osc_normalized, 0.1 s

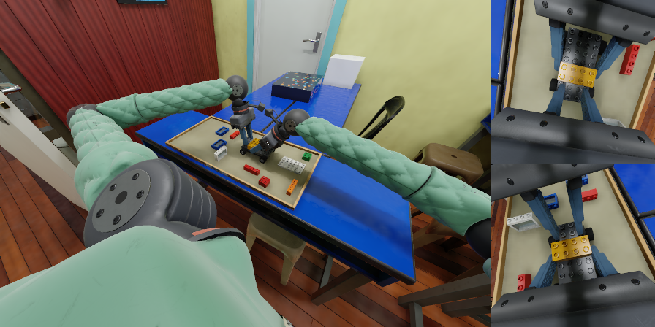R 471 507 794, -25 62 -74, 93 36 -1, 63. L 454 552 811, 9 -24 -97, -93 -36 0, 30. Camera 106 76 1218, 42 60 -68, 82 -58 0

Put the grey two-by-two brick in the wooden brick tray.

[0.000, 0.000, 0.000, 0.000, 0.000, 0.000, 0.03, -0.001, 0.001, 0.006, 0.000, 0.000, 0.000, 1.00]
